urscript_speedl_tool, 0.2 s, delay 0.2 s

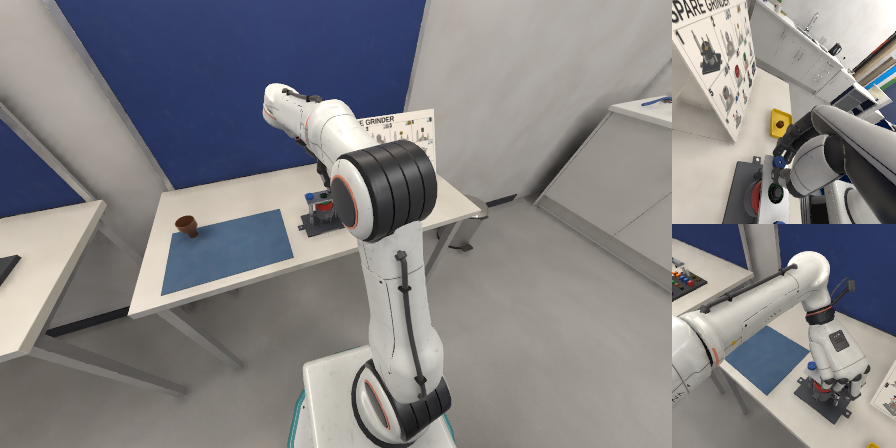R 5 447 603, 1 100 1, 100 -1 -1, 14, tips 21 46 176, 35 82 178, 9 81 178, -15 61 80, -31 59 72. Camera 592, 0 72 70, 100 0 0

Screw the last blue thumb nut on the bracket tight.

speedl(in_tool([0.000, -0.002, 0.001, -0.01, 0.01, 0.54]), a=5)
rq_move(254)
set_thumb([0.000, 0.000, 0.000])
set_index([0.000, 0.000, 0.000])
set_middle([0.000, 0.000, 0.000])
set_ring([0.000, 0.000, 0.000])
set_little([0.000, 0.000, 0.000])
